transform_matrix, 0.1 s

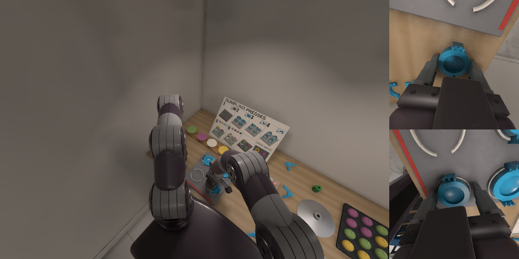R 306 177 43, 0 0 -100, 100 0 0, 81. L 294 417 23, 0 0 -100, -100 -4 0, 67. Base. Camera 2 54 881, 50 42 -76, 65 -76 0
right matrix: 0.003 1.000 0.002 0.306 1.000 -0.003 0.001 0.177 0.001 0.002 -1.000 0.043; gripper: 0.081
left matrix: 0.041 -0.999 -0.001 0.294 -0.999 -0.041 -0.004 0.417 0.004 0.001 -1.000 0.023; gripper: 0.067
base: 0.000 0.000 0.000

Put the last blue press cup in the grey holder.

right matrix: 0.004 1.000 0.004 0.305 1.000 -0.004 0.003 0.176 0.003 0.004 -1.000 0.045
left matrix: 0.041 -0.999 -0.006 0.294 -0.999 -0.041 0.000 0.417 -0.001 0.006 -1.000 0.023; gripper: 0.056
